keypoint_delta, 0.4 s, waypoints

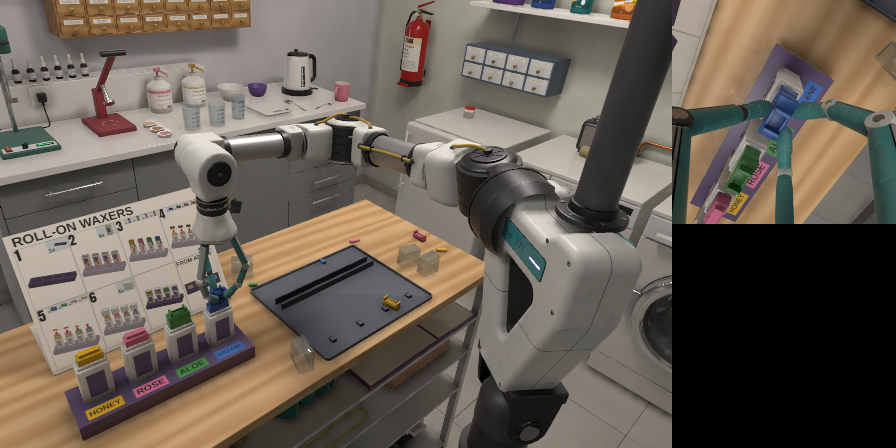R -208 647 817, -1 100 2, 64 2 -77, 20, tips 0 -19 199, 12 9 199, -13 8 198. Base. Camera 811, 3 49 87, 100 -6 0

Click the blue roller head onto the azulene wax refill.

R500504501510500487491499510t500513496i498491498m500492499 B500500500
